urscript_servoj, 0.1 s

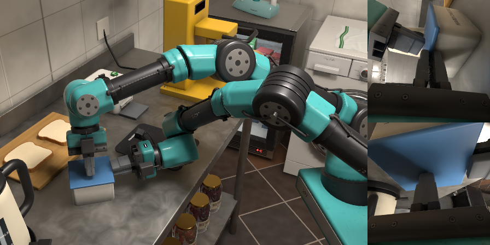R joints -10 58 49 0 74 -85, 800 -128 87, -2 34 -94, -100 -10 -1, 0. L joints -38 66 80 54 -68 43, 735 -151 66, 98 17 -7, -7 -1 -100, 6. Camera 732 736 794, -16 -82 -55, -98 17 3
servoj([-0.1784, 1.0173, 0.8584, 0.0000, 1.2890, -1.4868]) # right
rq_move(255) # right
servoj([-0.6598, 1.1516, 1.3939, 0.9360, -1.1807, 0.7557]) # left
rq_move(239) # left

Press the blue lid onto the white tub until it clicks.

servoj([-0.1807, 1.0139, 0.8448, 0.0051, 1.3075, -1.4858]) # right
servoj([-0.6597, 1.1508, 1.3940, 0.9396, -1.1772, 0.7563]) # left
rq_move(252) # left
